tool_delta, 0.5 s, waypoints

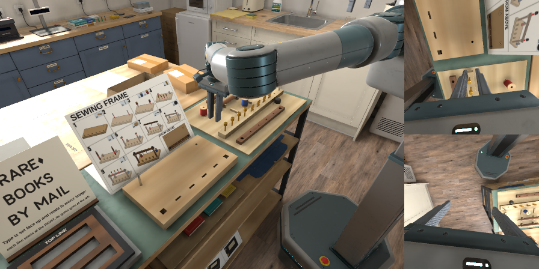R 732 248 1273, 0 100 0, -85 0 -53, 128. L 41 550 818, -1 100 0, -75 0 66, 24. Base. Camera 679, -1 62 79, 100 2 0

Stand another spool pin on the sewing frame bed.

R500500500500500500500 L291490503500499500500 B500500500
